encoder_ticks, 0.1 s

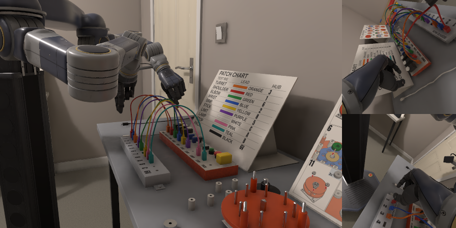R joints 26 77 -84 116 102 -71 -32, 244 24 137, -6 -4 -100, -50 87 -1, 9, tips 15 30 124, 15 64 125, 6 43 74, -10 40 66, -22 40 59. L joints 72 96 -100 126 72 -40 -4, 417 178 128, 28 15 -95, -49 87 0, 9, tips 15 -29 125, 15 -63 125, 6 -43 74, -10 -40 66, -22 -39 59. Torso joints 515. Base. Camera 554 -814 316, -15 96 -22, 99 15 0
2340,2919,1089,3364,3212,1239,1687,9,15,30,124,15,64,125,6,43,74,-10,40,66,-22,40,59,2866,3135,911,3479,2869,1595,2000,9,15,-29,125,15,-63,125,6,-43,74,-10,-40,66,-22,-39,59,515,0,0,2048

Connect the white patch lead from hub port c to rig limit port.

2209,2919,1093,3267,3250,1233,1745,8,15,30,124,16,64,125,6,43,74,-10,40,66,-21,40,59,2963,3111,871,3541,2728,1621,1993,9,15,-30,125,16,-63,125,6,-44,74,-10,-40,66,-21,-39,59,516,0,0,2048
